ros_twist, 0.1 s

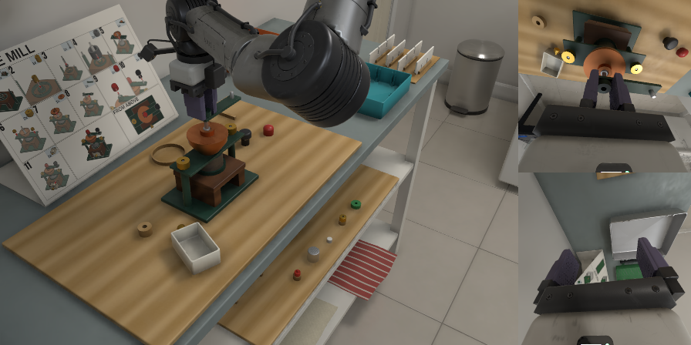R 583 -213 1226, 0 0 -100, 0 100 0, 94. L 187 -3 1052, 0 1 -100, -100 4 0, 21. Base. Camera 829 525 1526, -68 -42 -60, -53 85 0

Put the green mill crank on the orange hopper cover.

right_twist: {linear: {x: 0.000, y: 0.000, z: 0.000}, angular: {x: 0.00, y: 0.00, z: 0.00}}
right_gripper: {position: 0.094}
left_twist: {linear: {x: -0.004, y: 0.008, z: -0.073}, angular: {x: 0.00, y: 0.00, z: 0.00}}
left_gripper: {position: 0.013}
cmd_vel: {linear: {x: 0.000, y: 0.000}, angular: {z: 0.00}}
